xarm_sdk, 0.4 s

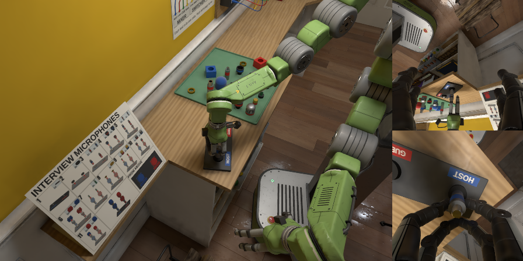R 489 178 78, 0 0 -100, -46 89 0, 18, tips 18 -17 146, 18 17 146, -18 6 146, -18 -3 146. L 304 503 181, 26 -43 -87, 85 52 0, 126, tips 18 74 147, 18 -74 147, -18 -74 147, -18 74 147. Base. Camera 435 830 946, 12 -64 -76, -98 -20 0
right.set_servo_cartesian([489.0, 178.4, 77.6, -179.8, 0.2, -152.7])
right.set_gripper_position(121)
right.move_thumb(18.0, -17.1, 146.1)
right.move_index(18.4, 16.8, 145.7)
right.move_middle(-18.4, 6.3, 145.8)
right.move_ring(-18.4, -3.3, 146.2)
left.set_servo_cartesian([303.9, 503.0, 181.2, 179.9, 30.1, 121.6])
left.set_gripper_position(850)
left.move_thumb(18.4, 74.0, 146.6)
left.move_index(18.4, -74.1, 146.5)
left.move_middle(-18.4, -74.1, 146.5)
left.move_ring(-18.4, 74.1, 146.5)
base.move(0.0, 0.0, 0.0)

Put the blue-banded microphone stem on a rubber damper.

right.set_servo_cartesian([491.0, 172.9, 76.6, -180.1, 0.2, -171.0])
right.set_gripper_position(20)
right.move_thumb(18.1, 3.9, 136.8)
right.move_index(16.4, -15.2, 128.8)
right.move_middle(-18.4, -23.6, 126.9)
right.move_ring(-18.4, 27.2, 125.9)
left.set_servo_cartesian([303.8, 502.8, 181.2, 179.8, 30.0, 121.6])
base.move(0.1, 0.1, 0.0)
